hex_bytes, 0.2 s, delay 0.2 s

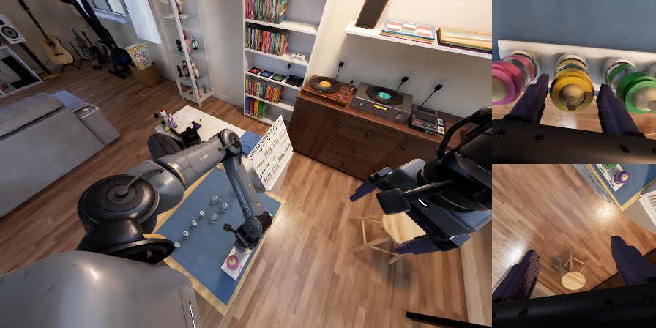R 253 311 97, 0 100 0, -42 0 91, 94. L -10 841 151, -6 100 6, 62 -1 78, 64. Base. Camera 1735, 0 81 58, 100 0 0

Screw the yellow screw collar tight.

8008008008008008000008028048018067E26F350E800800800
